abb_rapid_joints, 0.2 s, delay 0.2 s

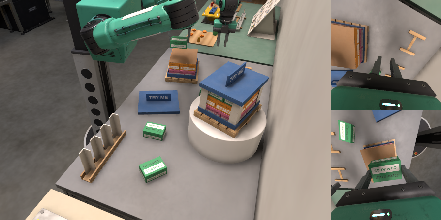R joints 114 12 -95 117 -70 81 10, 380 46 219, 1 -1 -100, -100 -4 0, 84. L joints 99 29 -92 95 98 -92 -21, 600 101 189, -1 1 -100, 100 6 -1, 26. Torso joints 590. Base. Camera 557 -1145 778, -15 74 -66, 98 21 0
T_ROB_R: MoveAbsJ [113.6,12.1,-94.8,117.2,-69.5,80.9,9.9], vmax, fine, tool0;
T_ROB_R: g_MoveTo 84.4;
T_ROB_L: MoveAbsJ [98.9,29.1,-91.7,94.6,97.9,-92.4,-21.3], vmax, fine, tool0;
T_ROB_L: g_MoveTo 25.9;
Set_torso [589.7];
Set_base [0.0,0.0,0.0];

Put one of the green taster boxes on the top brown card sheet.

T_ROB_R: MoveAbsJ [111.6,8.5,-96.1,116.3,-72.2,78.7,11.8], vmax, fine, tool0;
T_ROB_R: g_MoveTo 76.7;
Set_base [0.1,0.1,0.0];
